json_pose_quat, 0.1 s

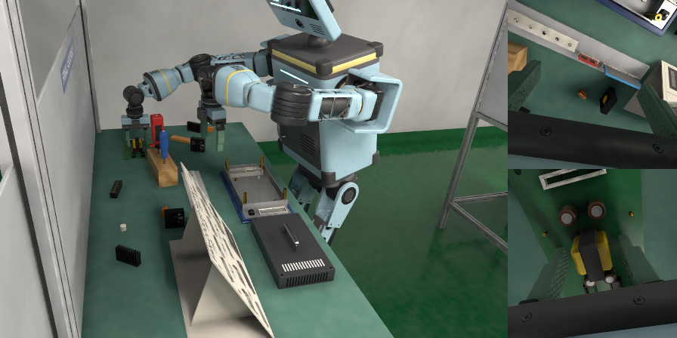R 547 -492 26, 0 1 -100, -97 23 0, 58. L 433 26 235, 0 0 -100, 0 100 0, 110. Base. Camera 955 1192 806, -45 -76 -46, -88 48 6
{"right": {"position": [0.547, -0.492, 0.026], "rotation": [0.003, -0.622, 0.783, 0.004], "gripper": 0.058}, "left": {"position": [0.433, 0.026, 0.235], "rotation": [0.000, -0.001, 1.000, 0.000], "gripper": 0.110}, "base": [0.000, 0.000, 0.000]}

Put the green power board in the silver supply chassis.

{"right": {"position": [0.547, -0.492, 0.027], "gripper": 0.018}}
